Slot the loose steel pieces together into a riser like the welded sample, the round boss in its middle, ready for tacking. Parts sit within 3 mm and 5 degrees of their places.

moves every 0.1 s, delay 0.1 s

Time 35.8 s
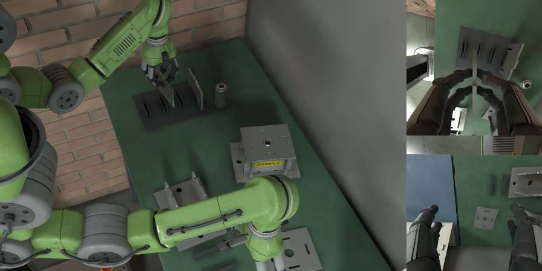C553 R527746353500600500460500592126t518426647i518574647m482574647r482426647e454707347 L468762496501600501581499558000t519508645i518492645m482493646r482509645e410724452

L511497442499469500500
L510499442499470500500
L510499443499470500500
L510499442499469500500
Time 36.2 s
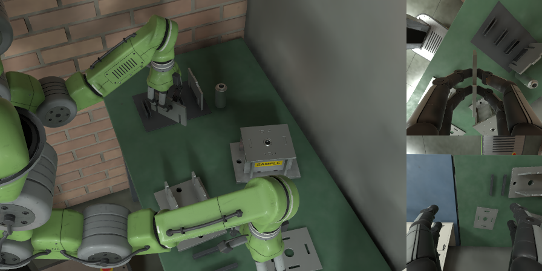C553 R527746353500600500460500592126t518426647i518574647m482574647r482426647e454707347 L473762472500600501549499587000t519508645i518492645m482493646r482509645e407727444

L510499442499469500500
L509499442499470500500
L509499442499470500500
L509499445499471499500
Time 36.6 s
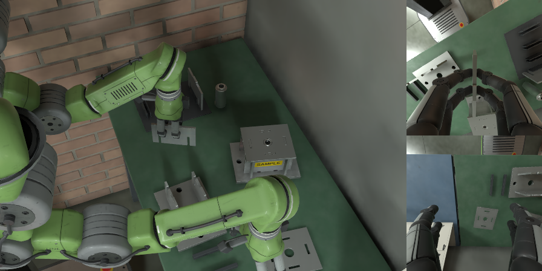C553 R527746353500600500460500592126t518426647i518574647m482574647r482426647e454707347 L478762448499600501507499600000t519508645i518492645m482493646r482509645e407727438

L509498449499473499500
L508499456499476500500
L506500463499480500500
L503503473499485499500
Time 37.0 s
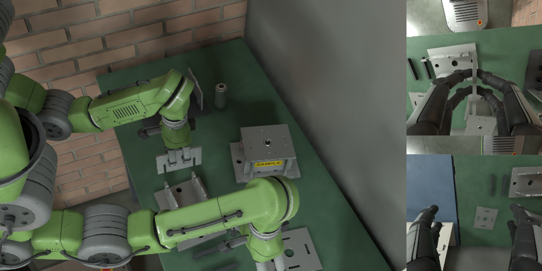C553 R528746353500600500460500592126t518426647i518574647m482574647r482426647e454707347 L482762427499600501470499595000t519508645i518492645m482493646r482509645e410727433

L501504484499491499500
L500504493
hold
L499499500
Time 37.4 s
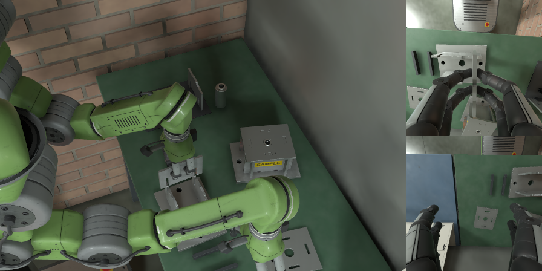C553 R528746353500600500460500592126t518426647i518574647m482574647r482426647e454707347 L484764421500600500459499591000t519508645i518492645m482493646r482509645e412729431

hold
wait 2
L499502501
L500506502500501500500
L499507502
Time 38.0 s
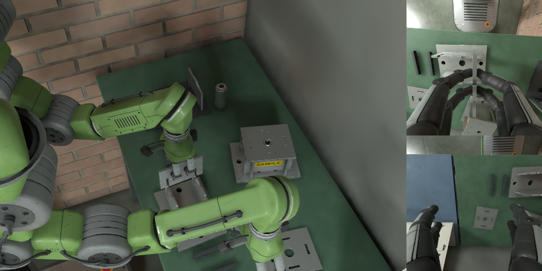C553 R528746353500600500460500592126t518426647i518574647m482574647r482426647e454707347 L484765421500600500459500591000t519508645i518492645m482493646r482509645e412730431

L499508501e498503501
L499512500e496502501
L498517500e495503501
L497519500
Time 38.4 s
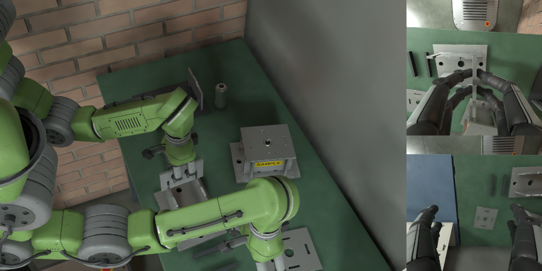C553 R528746353500600500460500592126t518426647i518574647m482574647r482426647e454707347 L484770422499600500460500592000t519508645i518492645m482493646r482509645e412731432

L498517500500500499500
L498511500
L498506500
L500502501m500530482r500469481
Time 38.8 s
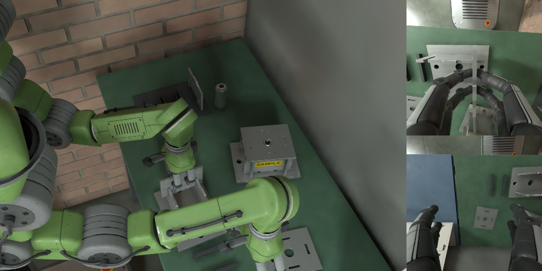C553 R528746353500600500460500592126t518426647i518574647m482574647r482426647e454707347 L484777422500600500460500592000t519508645i518492645m482493646r482509645e410734432

L501499501
L501498501
L501499501
L499501501
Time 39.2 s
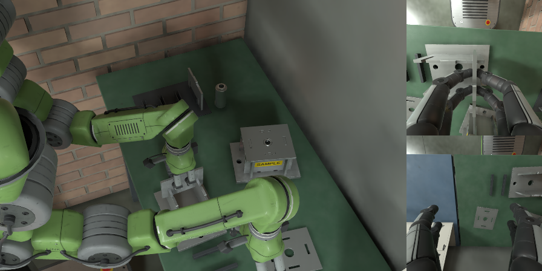C553 R528746353500600500460500592126t518426647i518574647m482574647r482426647e454707347 L484778422500600500460500592000t519508645i518492645m482493646r482508645e410734432

L497504500
L497509499
L498513499
L498515500
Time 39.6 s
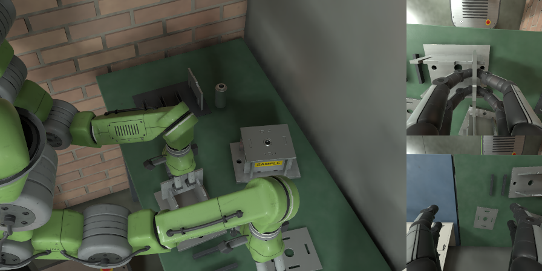C553 R528746353500600500460500592126t518426647i518574647m482574647r482426647e454707347 L484781422500600500460500592000t519508645i518492645m482493646r482508645e409735432

L498514500
L499510500
L499505500
L499501500
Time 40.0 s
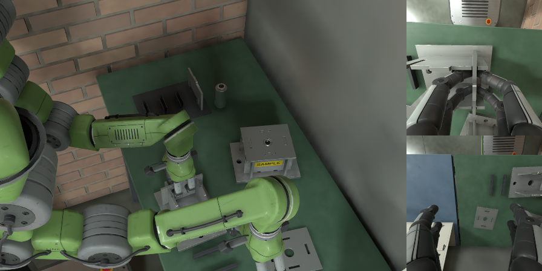C553 R528746353500600500460500592126t518426647i518574647m482574647r482426647e454707347 L484787422500600500460500592000t519508645i518492645m482493646r482508645e408736432

hold
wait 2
L499501500t500489495i500516492m500516492r500483492
Lt500499500i500501500m500501500r500499500
Lt500501500i500499500m500499500r500501500
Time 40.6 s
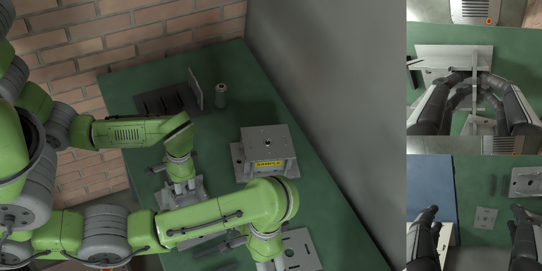C553 R527746353500600500460500592126t518426647i518574647m482574647r482426647e454707347 L484788422500600500460500592000t519508646i518492645m482493646r482509646e408736432

Lt500501500i500499500m500499500r500501500
Lt500502499i500498499m500498499r500501499
Lt500502500i500498500m500498500r500502500
Lt500507500i500492500m500491500r500507500
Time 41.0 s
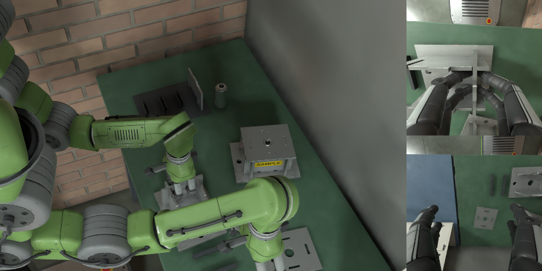C553 R527746353500600500460500592126t518426647i518574647m482574647r482426647e455707347 L484788422500600500460500592005t519511646i518490646m482491646r482511646e408736432

L498499501t500507501i500493501r500508501
Lm500494500r500505500
Lr500502500
hold
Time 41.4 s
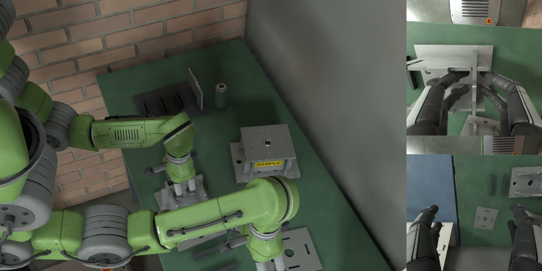C553 R527746353500600500460500592126t518426647i518574647m482574647r482426647e454707347 L484788422500600500460500592018t519517646i518483646m482483646r482518646e408736432

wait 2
Li500499500
L499496500
L499491500
L499482500
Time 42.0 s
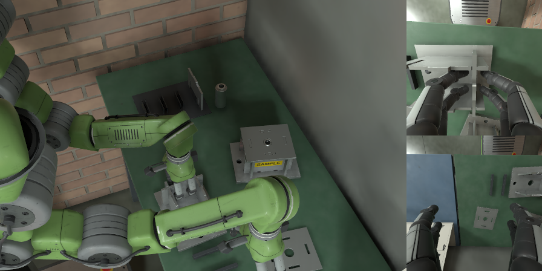C553 R528746353500600500460500592126t518426647i518574647m482574647r482426647e454707347 L484787422500600500460500592020t519518647i518482646m482483646r482518646e408736432

L499471500
L500465507500496500500
L501467520500490500500
L503475535500483500500
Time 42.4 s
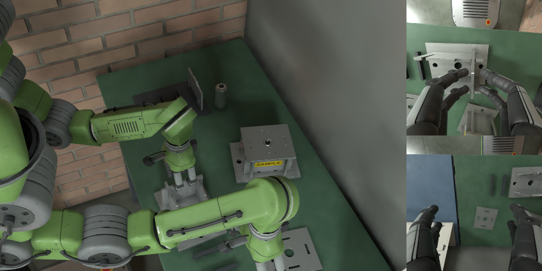C553 R527746353500600500460500592126t518426647i518574647m482574647r482426647e454707347 L484775424501600500457500590020t519518647i518482646m482483646r482518646e409734432

L504486548500478501500
L506495557500474501500
L506499560500472500500
L506501561501471500500
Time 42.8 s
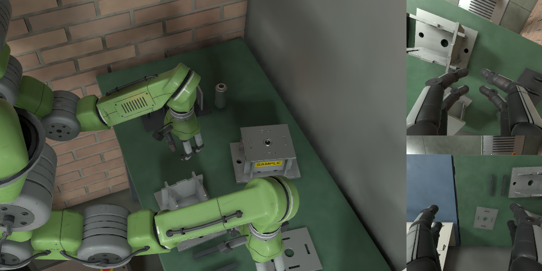C553 R527746353500600500460500592126t518426647i518574647m482574647r482426647e454707347 L486770444500600499429500571020t519518647i518482646m482483646r482518646e413731437

L506501561501471500500
L505501561501471500500
L505501561501471500500
L506501561501472500500
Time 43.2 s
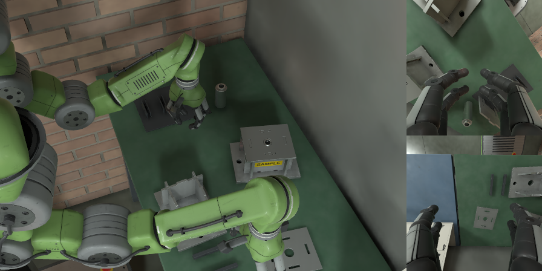C553 R527746353500600500460500592126t518426647i518574647m482574647r482426647e454707347 L489771470500600499406500535020t519518647i518482646m482483646r482518646e418731445

L506501561501472499500
L506501561501471499500
L506501560501471500500
L505501554501474500500
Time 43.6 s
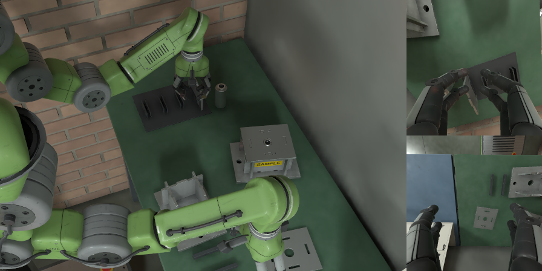C553 R527746353500600500460500592126t518426647i518574647m482574647r482426647e454707347 L491772496500600499400500494020t519518647i518482646m482483646r482518646e426727456

L504500546501478499500
L503500534501484499500
L502499522502489499500
L501499511501494499500
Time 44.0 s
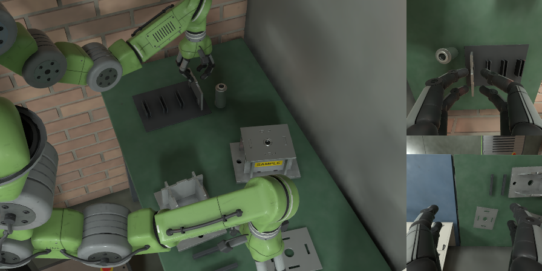C553 R527746353500600500460500592126t518426647i518574647m482574647r482426647e454707347 L493772514499600499406499465020t519518647i518482646m482483646r482518646e432721468

hold
hold
L499499499501500500500
hold
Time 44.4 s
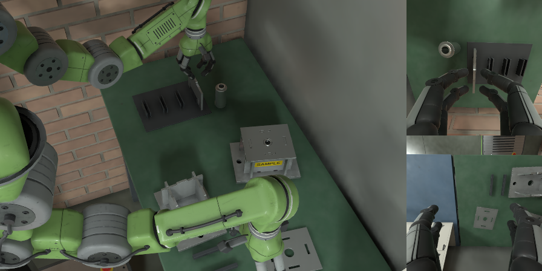C553 R527746353500600500460500592126t518426647i518574647m482574647r482426647e454707347 L493772516500600500407500462020t519518647i518482646m482483646r482518646e433720469

hold
L500505499
L499511498500501500500
L499520498
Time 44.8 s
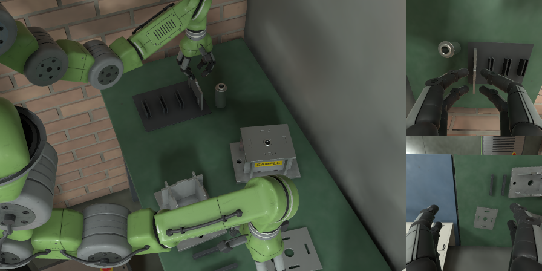C553 R527746353500600500460500592126t518426647i518574647m482574647r482426647e454707347 L493774516500600500407500462020t519518647i518482646m482483646r482518646e433720469

L499527499
L499527500
L499523500
L499517500
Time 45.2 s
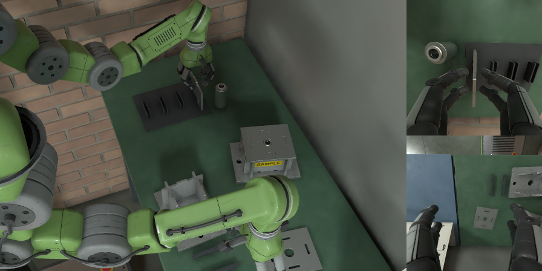C553 R527746353500600500460500592126t518426647i518574647m482574647r482426647e454707347 L493784516499600500407499463020t519518647i518482646m482483646r482518646e432721469

L499511499
L499505499
hold
hold
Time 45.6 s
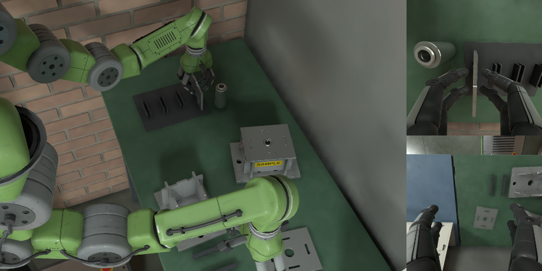C553 R527746353500600500460500592126t518426647i518574647m482574647r482426647e454707347 L493789516500600500407500463020t519518647i518482646m482483646r482518646e432722469

hold
Lt500497500i500502500m500502500r500498500
Lt500495500i500505500m500504500r500496500
Lt500495500
Lt500495500i500505500m500504500r500496500
Lt500495500i500505500m500504500r500496500
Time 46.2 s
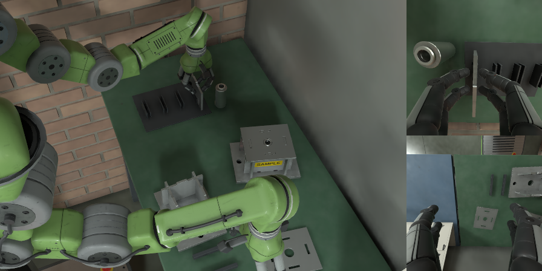C553 R527746353500600500460500592126t518426647i518574647m482574647r482426647e454707347 L493789516500600500407500463013t519514647i518485646m482485646r482515646e432722469

Lt500495500i500505500m500504500r500496500
Lt500495500i500505500m500504500r500496500
Lt500495500i500502500m500504500r500496500
Lt500500499i500500499m500505500r500496500
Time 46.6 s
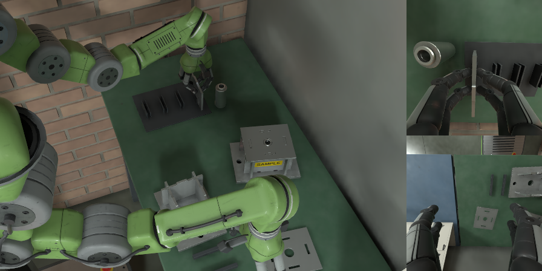C553 R527746353500600500460500592126t518426647i518574647m482574647r482426647e454707347 L493789516500600500407500463004t519509647i518490647m482489646r482511646e432722469

Lt500500499i500500499m500499500r500495500
Lt500493497i500508497m500507497r500495498
Lt500484493i500520491m500518490r500483491
Lt500477488i500531483m500531482r500472482
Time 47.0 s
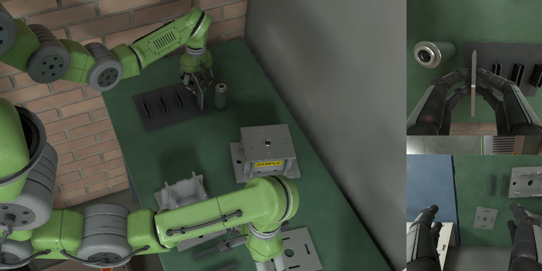C553 R527746353500600500460500592126t518426647i518574647m482574647r482426647e454707347 L493789516500600500407500463003t519509647i518489646m482489647r482509647e432722469

Lt500476486i500534479m500533479r500469480
L499498500
L499494500i500533480m500532480
L499487499
L500475499r500470481
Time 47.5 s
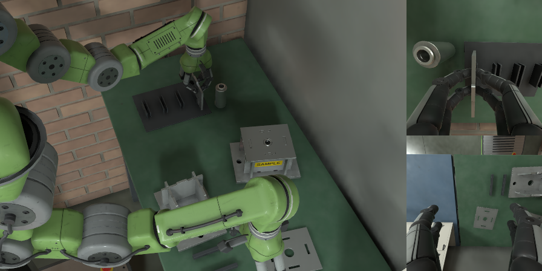C553 R527746353500600500460500592126t518426647i518574647m482574647r482426647e454707347 L493789516500600500407500463000t519507646i518491646m482491646r482507646e432722469

L499465499
L499455496500502500500
L499451490500504500500
L500456476500508500500
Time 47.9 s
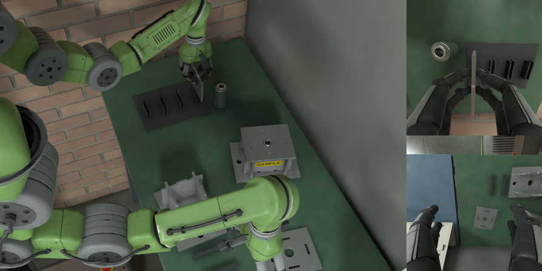C553 R527746353500600500460500592126t518426647i518574647m482574647r482426647e454707347 L493776516500600500407500464000t519507646i518491646m482491646r482507646e432721468

L499467462500514501500
L499480450500519501500
L500490443500521501500
L499497439499522501500
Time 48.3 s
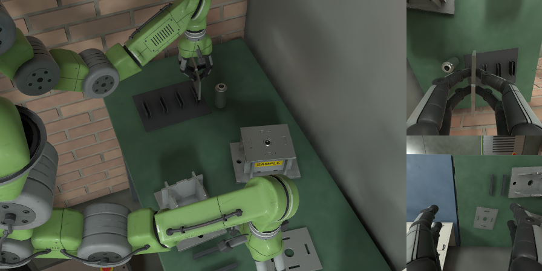C553 R527746353500600500460500592126t518426647i518574647m482574647r482426647e454707347 L493762502501600501402501481000t519507646i518491646m482491646r482507646e430722461

L499499439499522501500
L499499440500523500500
L499498440500523500500
L499499440499523501500
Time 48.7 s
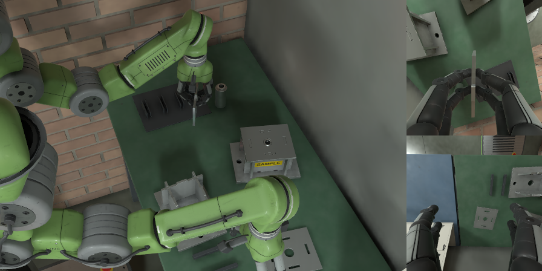C553 R527746353500600500460500592126t518426647i518574647m482574647r482426647e454707347 L493762477501600501401500513000t519507646i518491646m482491646r482507646e425726449

L499499440499522501500t500476486i500533479m500531481r500471482
L499499440499522500500
L498498440499523500500
L498498440499523500500
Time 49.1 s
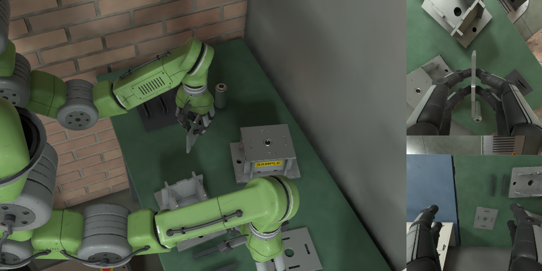C553 R528746353500600500460500592126t518426647i518574647m482574647r482426647e454707347 L494762451500600501410500544000t519507646i518491646m482491646r482507646e422727440

L498498440500522500500
L499498441500522500500
L498498442499522500500
L498498445499521500500
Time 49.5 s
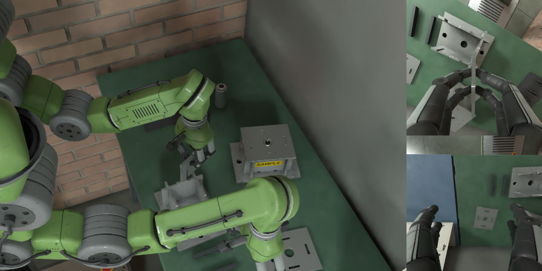C553 R527746353500600500460500592126t518426647i518574647m482574647r482426647e454707347 L494762426500600501430499571000t519506646i518491646m482491646r482507646e422726432

L499498450499519500500
L499500458499516500500
L498501467499513499500
L498503479499508499500
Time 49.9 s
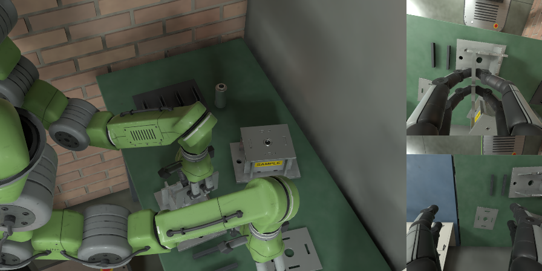C553 R528746353500600500460500592126t518426647i518574647m482574647r482426647e454707347 L494762405499600501452499588000t519506646i518491646m482491646r482507646e424725425

L498504490499504500500
L499502497
Le495485502
L499498500500500499500
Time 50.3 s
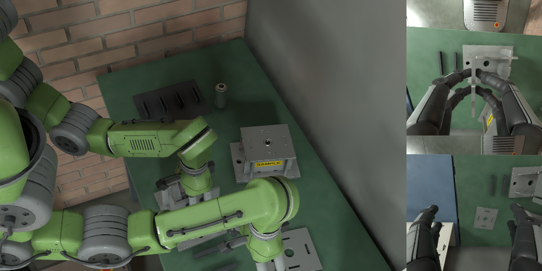C553 R528746353500600500460500592126t518426647i518574647m482574647r482426647e454707347 L494765399499600500459500591000t519506646i518491646m482491646r482507646e425726422

hold
hold
hold
Le495484503
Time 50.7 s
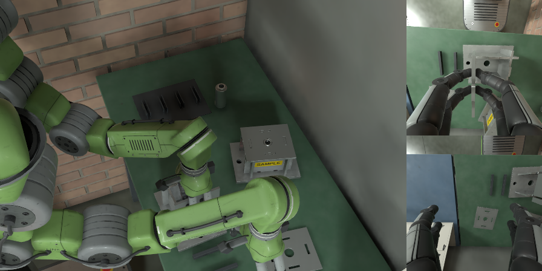C553 R528746353500600500460500592126t518426647i518574647m482574647r482426647e454707347 L494765398500600500459500591000t519506646i518491646m482491646r482507646e425726422

Le495484503
L498498502i500534478m500531482r500472483
hold
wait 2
L498501501499501499500
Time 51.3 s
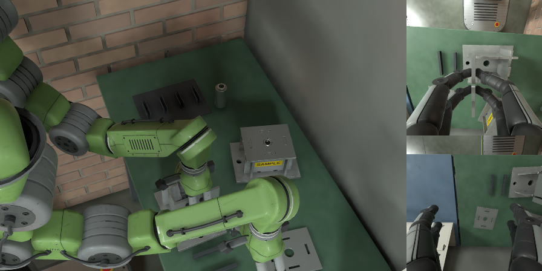C553 R528746353500600500460500592126t518426647i518574647m482574647r482426647e454707347 L494765399500600500459500591000t519507646i518491646m482492646r482507646e424726423

L498505502
L498507502
L499507501
L498512500499500500500
